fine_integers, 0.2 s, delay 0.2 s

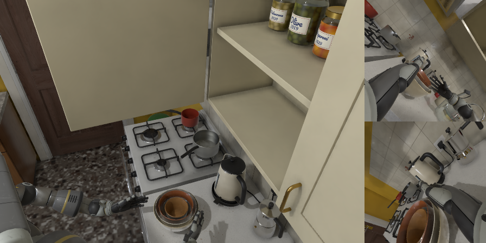R 523 -321 149, 58 81 -8, 78 -58 -23, 26, tips 57 74 72, 27 109 92, 5 116 97, -18 109 93, -38 93 80. L 454 -93 131, -29 -94 15, -96 29 -6, 24, tips 47 -87 63, 23 -119 83, 3 -129 86, -15 -121 82, -34 -103 72. Camera -68 -594 1192, 70 35 -62, 44 -90 0
52348,-32136,14930,-17571,-6534,-14378,2612,5734,7363,7242,2654,10863,9225,476,11606,9745,-1763,10941,9331,-3836,9256,8049,45414,-9253,13107,8577,-12486,10891,2423,4660,-8718,6252,2256,-11935,8310,316,-12867,8578,-1487,-12140,8173,-3358,-10283,7175

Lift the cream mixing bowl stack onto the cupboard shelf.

54993,-29696,9332,-17413,-6731,-14223,2651,5747,7348,7250,2649,10879,9214,475,11652,9777,-1773,10950,9304,-3846,9257,8045,46829,-12541,7609,8596,-12483,10881,2520,4678,-8714,6211,2252,-12244,7887,320,-12882,8562,-1496,-12143,8167,-3361,-10290,7165
